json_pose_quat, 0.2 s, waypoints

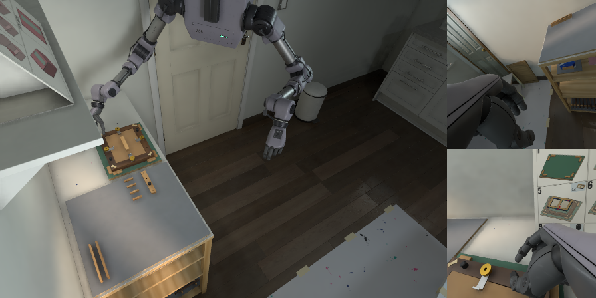R 492 -453 85, 36 61 -71, 75 -64 -16, 12, tips 15 27 124, 22 65 126, 5 43 74, -11 40 66, -27 37 59. L 402 401 202, 1 -1 -100, -100 1 -1, 34, tips 15 -23 124, 23 -71 125, 5 -71 125, -11 -40 66, -27 -38 60. Base. Camera 1301 397 1142, -66 -15 -73, -31 95 8
{"right": {"position": [0.492, -0.453, 0.085], "rotation": [0.227, -0.851, -0.361, -0.307], "gripper": 0.012, "thumb": [0.015, 0.027, 0.124], "index": [0.022, 0.065, 0.126], "middle": [0.005, 0.043, 0.074], "ring": [-0.011, 0.040, 0.066], "little": [-0.027, 0.037, 0.059]}, "left": {"position": [0.402, 0.401, 0.202], "rotation": [0.001, 0.705, -0.709, 0.005], "gripper": 0.034, "thumb": [0.015, -0.023, 0.124], "index": [0.023, -0.071, 0.125], "middle": [0.005, -0.071, 0.125], "ring": [-0.011, -0.040, 0.066], "little": [-0.027, -0.038, 0.060]}, "base": [0.000, 0.000, 0.000]}

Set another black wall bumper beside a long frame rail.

{"right": {"position": [0.492, -0.450, 0.094], "rotation": [0.189, -0.868, -0.376, -0.262], "gripper": 0.013, "index": [0.022, 0.066, 0.126], "middle": [0.005, 0.043, 0.073], "ring": [-0.012, 0.040, 0.065]}, "left": {"middle": [0.005, -0.071, 0.124], "little": [-0.027, -0.038, 0.059]}}
